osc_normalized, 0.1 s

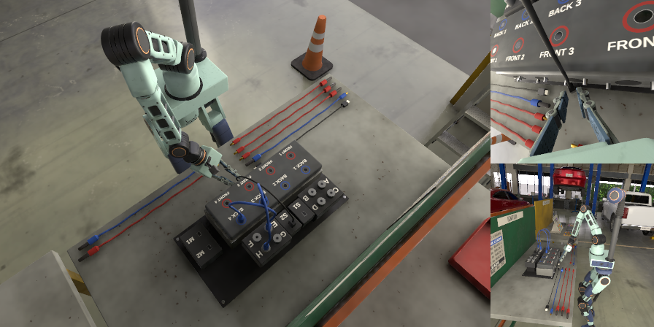R 408 -58 56, 40 44 -80, 37 -88 -29, 23. Base. Camera 881 -370 1161, -39 31 -87, 63 78 -1

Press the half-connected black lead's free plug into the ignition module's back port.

[0.001, 0.006, -0.013, 0.000, 0.000, 0.000, 0.67, 0.000, 0.000, 0.000]
